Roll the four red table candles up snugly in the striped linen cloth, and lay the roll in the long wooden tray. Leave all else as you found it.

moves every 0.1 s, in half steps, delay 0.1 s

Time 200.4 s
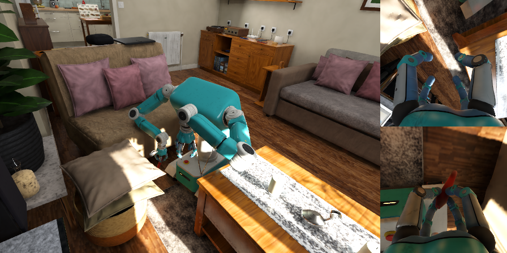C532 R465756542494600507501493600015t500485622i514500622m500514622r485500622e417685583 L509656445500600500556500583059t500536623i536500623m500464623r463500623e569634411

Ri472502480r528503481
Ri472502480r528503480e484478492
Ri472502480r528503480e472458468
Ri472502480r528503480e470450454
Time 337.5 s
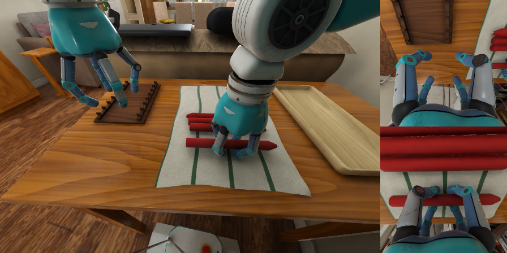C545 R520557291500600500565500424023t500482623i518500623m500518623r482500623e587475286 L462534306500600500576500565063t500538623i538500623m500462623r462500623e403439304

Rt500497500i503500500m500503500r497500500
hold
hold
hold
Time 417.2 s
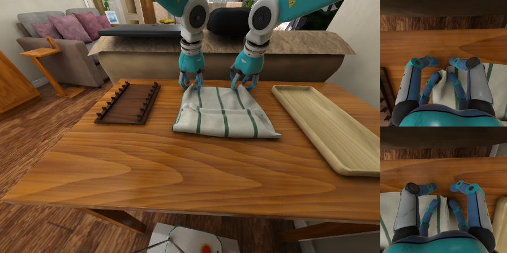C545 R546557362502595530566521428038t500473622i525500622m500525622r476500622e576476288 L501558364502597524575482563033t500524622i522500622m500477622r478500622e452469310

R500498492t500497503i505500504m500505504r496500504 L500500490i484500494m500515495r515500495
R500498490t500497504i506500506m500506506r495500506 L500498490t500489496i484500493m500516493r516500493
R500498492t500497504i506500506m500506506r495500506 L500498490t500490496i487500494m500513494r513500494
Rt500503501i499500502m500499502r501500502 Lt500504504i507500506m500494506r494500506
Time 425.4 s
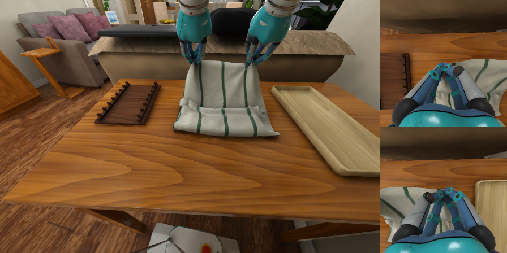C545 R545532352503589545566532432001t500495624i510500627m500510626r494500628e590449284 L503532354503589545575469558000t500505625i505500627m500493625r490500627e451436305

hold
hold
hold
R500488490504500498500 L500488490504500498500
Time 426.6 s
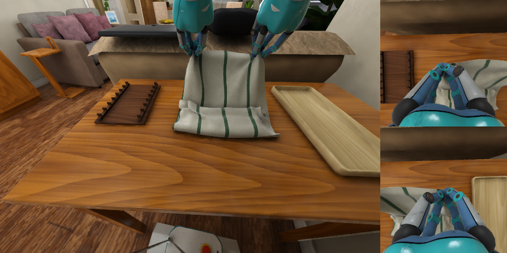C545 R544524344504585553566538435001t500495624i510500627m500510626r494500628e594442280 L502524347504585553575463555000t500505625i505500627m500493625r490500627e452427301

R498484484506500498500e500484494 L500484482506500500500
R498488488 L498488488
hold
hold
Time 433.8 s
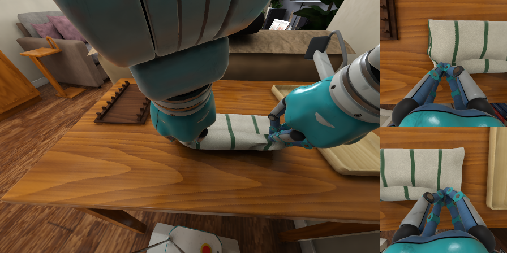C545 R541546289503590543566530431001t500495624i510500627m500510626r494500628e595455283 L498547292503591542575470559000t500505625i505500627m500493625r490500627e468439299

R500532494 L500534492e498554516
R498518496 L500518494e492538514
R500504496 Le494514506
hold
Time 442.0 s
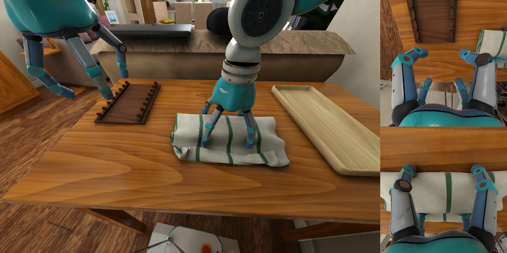C545 R521557306501600500565500424124t500430624i569500624m500568624r432500624e578462288 L458527305500600509576494565079t500546623i546500623m500454623r454500623e405424297

R500496498i490500502m500491502
Ri490500502
Rm500490502
Rt500506502r509500502
Rt500506501i489500502
hold
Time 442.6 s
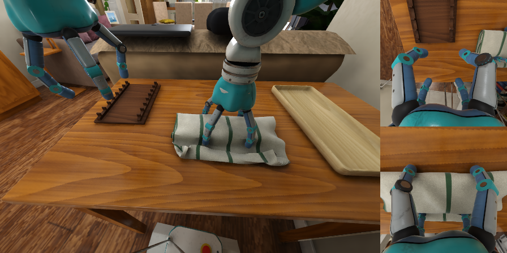C545 R521557306500600500565500424123t500431624i568500623m500567624r434500624e578462288 L458527305500600509576494565079t500546623i546500623m500454623r454500623e405424297

hold
Rm500489502
Rt500506502r510500502
hold
hold
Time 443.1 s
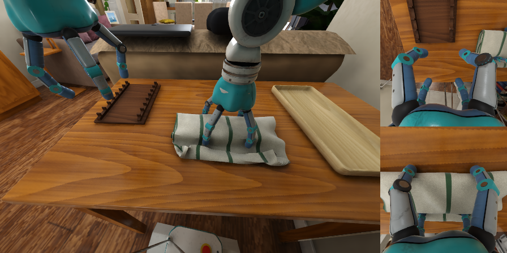C545 R521557306500600500565500424122t500431624i568500623m500567624r434500624e578462288 L458527305500600509576494565079t500546623i546500623m500454623r454500623e405424297

R500492498t500508502i486500503m500487502r512500502
R500490498t500509502i485500503m500486502r514500502
R498490498i484500503m500485502
R498492498t500509502
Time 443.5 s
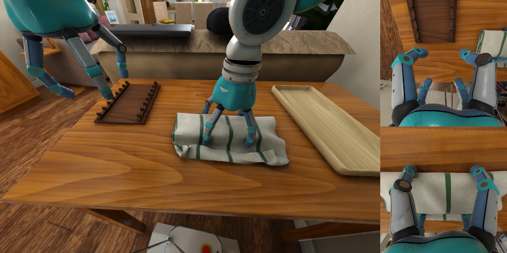C545 R521557306500600500565500424121t500431624i568500623m500566624r435500624e578462288 L458527305500600509576494565079t500546623i546500623m500454623r454500623e405424297

R500492498
R500492498t500510502r514500502
R500492498i484500503m500486502
R500490500
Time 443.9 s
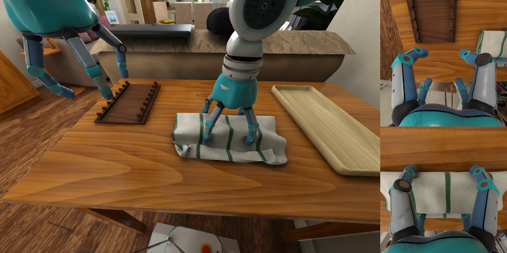C545 R521555306500600500565500424119t500432624i567500623m500565624r436500624e578461288 L458527305500600509576494565079t500546623i546500623m500454623r454500623e405424297

R500490500m500486502
R500494500i484500502m500486502
R500494500t500508501m500486502r513500501
R500494498t500506500i488500501m500489501r508500500
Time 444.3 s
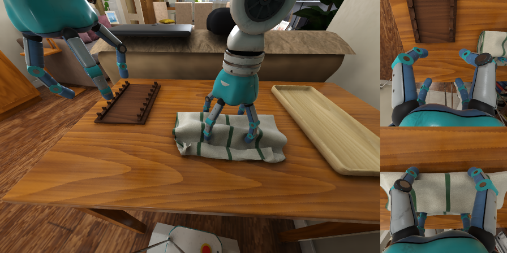C545 R521554306501600500565500424113t500435624i564500624m500562624r439500624e578460288 L458527305500600509576494565079t500546623i546500623m500454623r454500623e405424298

R500492498t500505499i492500499m500493499r506500499
R500492498t500505499i493500499m500493499r506500499
Rt500506499i492500499m500492499r507500499
Rt500509499i490500498m500491498r510500498
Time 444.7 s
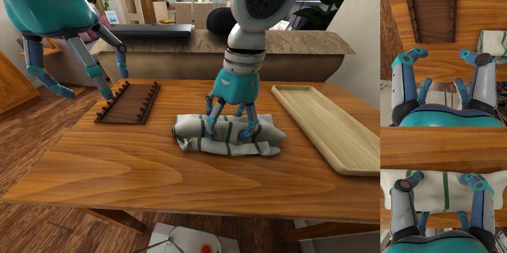C545 R521553306501600500565500424088t500446625i548500625m500547625r452500625e579459288 L458527305500600509576494565079t500546623i546500623m500454623r454500623e405424297

Rt500510499i489500498m500490498r510500498
Rt500511499i488500498m500489498r511500498
Rt500511498i488500498m500489498r511500498
Rt500511498i488500498m500489498r511500498
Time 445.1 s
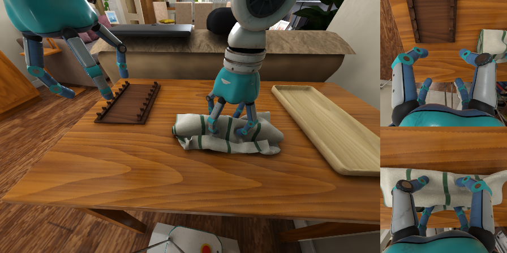C545 R521553306501600500565500424065t500457623i538500623m500536623r464500622e579459288 L458527305500600509576494565079t500546623i546500623m500454623r454500623e405424297

Rt500505500i499500501m500500501r499500501
R498496500i498500501m500498501r502500501
Ri505500502m500505502r495500502
Ri505500501
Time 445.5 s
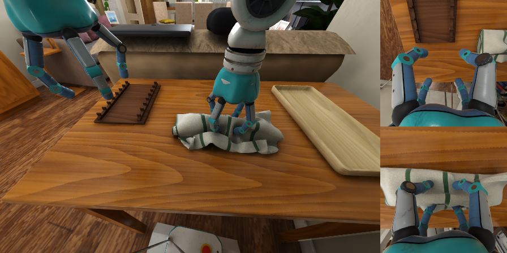C545 R521553306501600500565500424052t500466623i531500622m500532623r469500622e579459288 L458527305500600509576494565079t500546623i546500623m500454623r454500623e405424297

Ri505500501m500503500
hold
Ri503500501
hold
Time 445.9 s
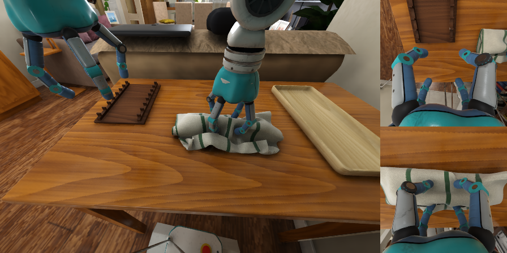C545 R521553306501600500565500424055t500466623i534500623m500534623r466500623e579459288 L458527305500600509576494565079t500546623i546500623m500454623r454500623e405424297

Ri503500500
hold
R500498498504500500500t500494500i509500500m500506500r494500500
R500496496512500500500i509500500
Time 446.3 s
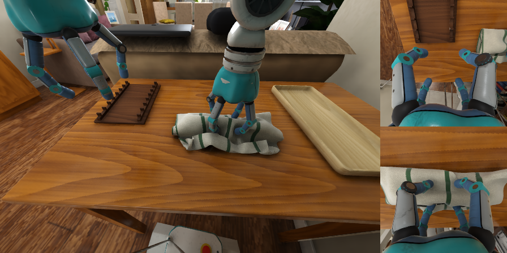C545 R521553306501600500565500424055t500466623i535500623m500535623r466500623e579459288 L458527305500600509576494565079t500546623i546500623m500454623r454500623e405424297

R500496496518500500500t500492500i511500500m500507500r492500500e494480500
R502496498518502500500t500492500i511500500m500508500r491500500
R500496498514502500500t500493500i505500500m500507500r492500500
R500498500508500500500t500490500i507500500m500511500r489500500
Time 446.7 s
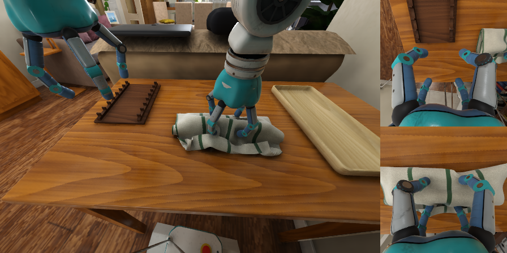C545 R521553306501600510565507424069t500458623i545500623m500541623r459500623e577456288 L458527305500600509576494565079t500546623i546500623m500454623r454500623e405424297

R500502500504500500500t500493500i503500500m500507500r493500500
R500504500504500500500t500488500i511500500m500513500r487500500
R500504500t500494500i505500500m500507500r494500500
R500504500496500500500t500489500i512500500m500512500r488500500
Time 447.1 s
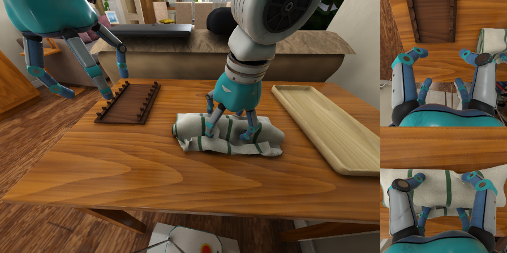C545 R521553306501599515564511424089t500448623i552500623m500551623r449500624e577456288 L458527305500600509576494565079t500546623i546500623m500454623r454500623e405424297

R500504500492500500500t500496500i505500499m500505499r495500499
R500504500490500500500t500489500i511500499m500511499r489500499
R500504500490500500500t500496500i504500500m500504500r496500500
R498506500490500502500t500491500i511500499m500511499r489500499
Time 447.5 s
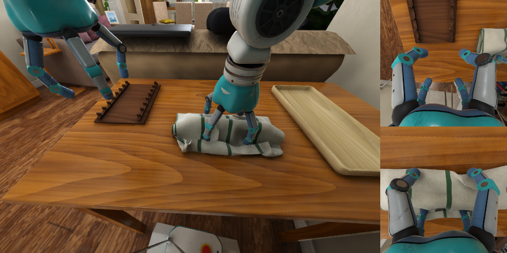C545 R521555306501599511564508424113t500436623i563500623m500563623r437500623e577458288 L458527305500600509576494565079t500546623i546500623m500454623r454500623e405424297

R500508500488500502500t500497500i503500500m500503500r496500500
R500508498488500500500t500490497i510500497m500510497r490500497
R500506496490500500500t500486493i512500494m500512494r488500494
Rr489500494
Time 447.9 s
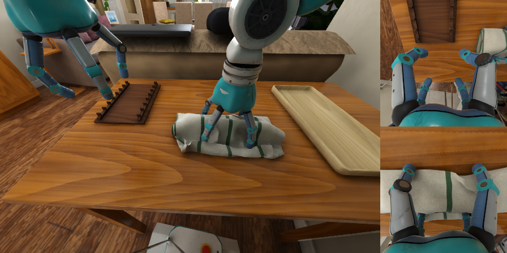C545 R521558306500600502564502423126t500428623i572500622m500572622r428500623e577461288 L458527305500600509576494565079t500546623i546500623m500454623r454500623e405424297

Rt500494496m500507496
hold
hold
hold
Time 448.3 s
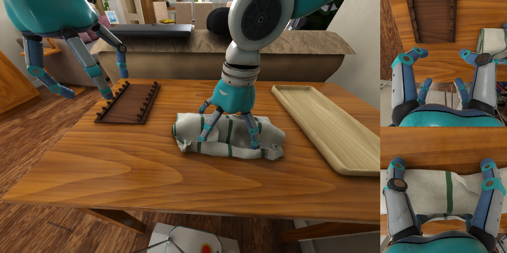C545 R521558306500600500564500423126t500416617i583500617m500583617r417500617e578462288 L458527305500600509576494565079t500546623i546500623m500454623r454500623e405424297

hold
R500498502502500500500
R500498504504500500500t500497498i503500498m500503498r497500498e496492500
R500500504506500500500t500494495i507500495m500507495r494500495
R500498504t500498498i503500498m500503498r497500498
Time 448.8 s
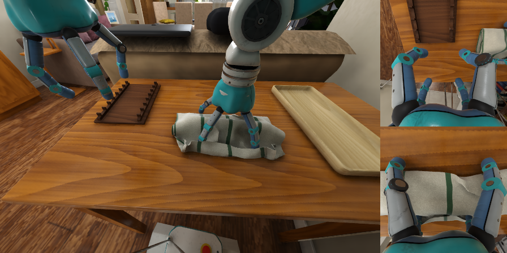C545 R521559307500600501564501423126t500415616i584500617m500584617r416500616e577462288 L458527305500600509576494565079t500546623i546500623m500454623r454500623e405424297

R500500504504500500500t500494495i507500495m500507495r493500495
R500500506504500500500r494500496
R500502502
R500504500502500498500
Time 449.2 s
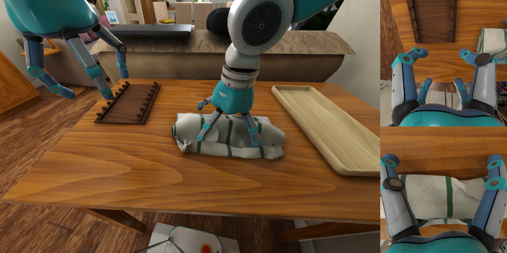C545 R521559308500600505564504424126t500409611i591500612m500591612r409500611e576462289 L458527305500600509576494565079t500546623i546500623m500454623r454500623e405424297

R500504500
R500504500
R500502500
hold
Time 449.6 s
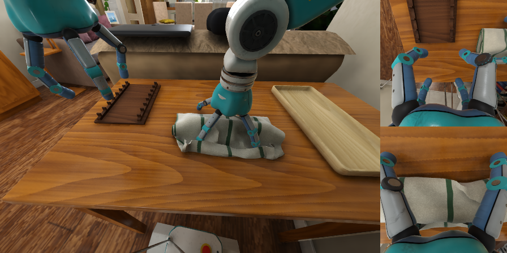C545 R521561308501600505564504423126t500407610i592500610m500593610r407500610e576463289 L458527305500600509576494565079t500546623i546500623m500454623r454500623e405424297

hold
R500498494
R500498490
R498498490
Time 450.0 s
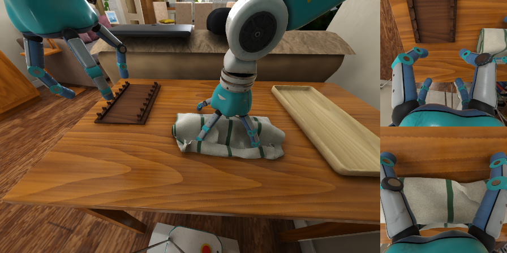C545 R521561308501600505564503424126t500407610i592500610m500593610r407500610e576463289 L458527305500600509576494565079t500546623i546500623m500454623r454500623e405424298

R500498490
R500498488
R500498488
R500498488
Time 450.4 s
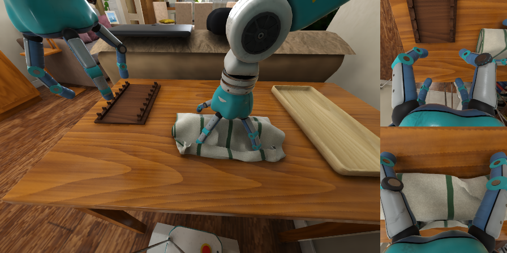C545 R521561306501600505564503423126t500407610i592500610m500593610r407500610e576463289 L458527305500600509576494565079t500546623i546500623m500454623r454500623e405424298

R500500490
hold
hold
hold
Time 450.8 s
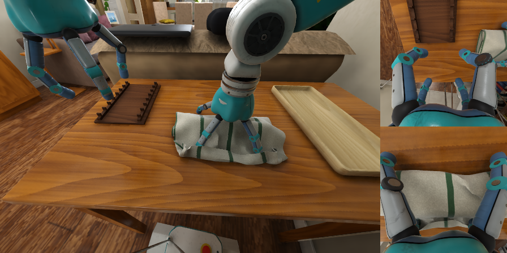C545 R521561305500600505564504423126t500407610i592500610m500593610r407500610e576462289 L458527305500600509576494565079t500546623i546500623m500454623r454500623e405424298

hold
hold
R500498494
R498498490
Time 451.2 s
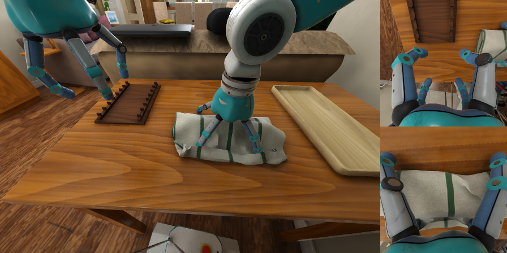C545 R521561305500600505564503423126t500407610i592500610m500593610r407500610e576463289 L458527305500600509576494565079t500546623i546500623m500454623r454500623e405424298

R498498490
R500498490
R502496492504500500500
R502494494506500500500
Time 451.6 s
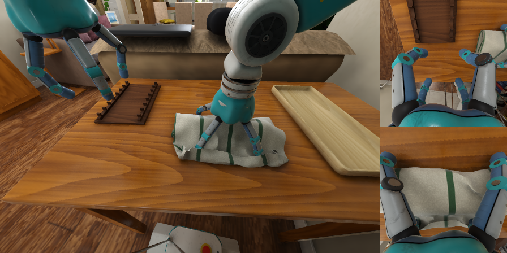C545 R521561303501600505564503424126t500407610i592500610m500593610r407500610e576462289 L458527305500600509576494565079t500546623i546500623m500454623r454500623e405424298

R500490496506500500500
R500486496508500500500t500496496i505500496m500504497r496500497
R500486496510500500500
R498488494508500498500i504500497
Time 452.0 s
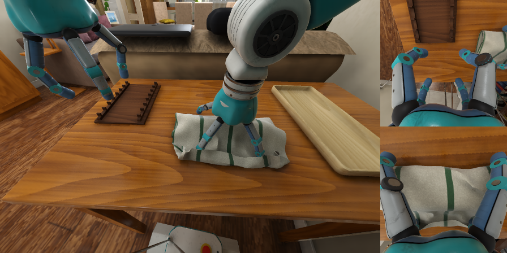C545 R521560302500600509564507424126t500406609i593500610m500594609r406500610e576460288 L458527305500600509576494565079t500546623i546500623m500454623r454500623e405424297

R498492490506500498500
R498494488504500500500t500496498i505500496m500504496r496500496
R500496486504500500500t500492495i507500493m500507493r493500493
R500496486504500500500
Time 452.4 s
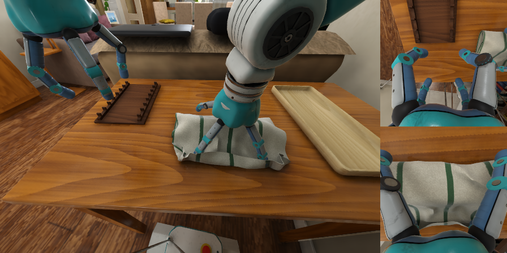C545 R521559301501599514564510424126t500403606i598500607m500596608r404500608e575458288 L458527305500600509576494565079t500546623i546500623m500454623r454500623e405424297

R498496486504500500500t500496496
R498496488504500500500
R500496492
hold
